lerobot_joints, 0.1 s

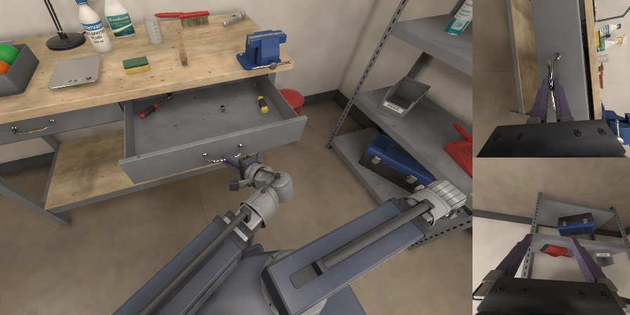R joints 84 2 10 0 -50 0, 108 -733 711, 6 -64 -76, 99 10 0, 80. L joints -63 7 21 -66 -87 -12, 443 -126 798, 84 37 -40, 44 -2 90, 11. Torso joints 404. Camera 32 -25 1348, 58 -20 -79, -32 -95 0
{"right_j1.pos": 84.0, "right_j2.pos": 2.1, "right_j3.pos": 9.6, "right_j4.pos": -0.2, "right_j5.pos": -49.7, "right_j6.pos": 0.2, "right_grip.pos": 100, "left_j1.pos": -63.2, "left_j2.pos": 6.8, "left_j3.pos": 21.3, "left_j4.pos": -66.4, "left_j5.pos": -87.0, "left_j6.pos": -12.2, "left_grip.pos": 14, "t1.pos": 404.2}

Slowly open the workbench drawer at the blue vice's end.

{"right_j1.pos": 84.1, "right_j2.pos": 2.3, "right_j3.pos": 9.7, "right_j4.pos": -0.1, "right_j5.pos": -49.8, "right_j6.pos": 0.1, "right_grip.pos": 100, "left_j1.pos": -65.2, "left_j2.pos": 3.2, "left_j3.pos": 17.6, "left_j4.pos": -66.2, "left_j5.pos": -88.5, "left_j6.pos": -10.9, "left_grip.pos": 8, "t1.pos": 404.7}
